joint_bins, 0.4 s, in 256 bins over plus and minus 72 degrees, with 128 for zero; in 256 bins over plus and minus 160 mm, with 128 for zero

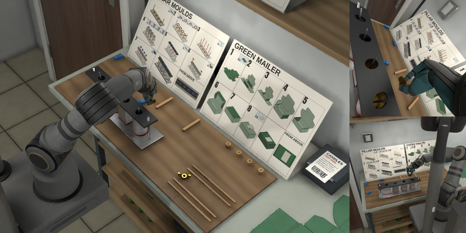R joints 65 36 78 122 -55 22 17, 478 76 133, 0 0 -100, 88 48 0, 5, tips 12 26 105, 13 50 106, 6 37 54. Torso joints 577. Base. Camera -308 -939 1349, 47 53 -71, 75 -66 1

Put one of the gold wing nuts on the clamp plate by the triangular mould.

67 109 99 121 114 146 200 0 128 128 128 128 128 128 128 128 127 128 128 128 128
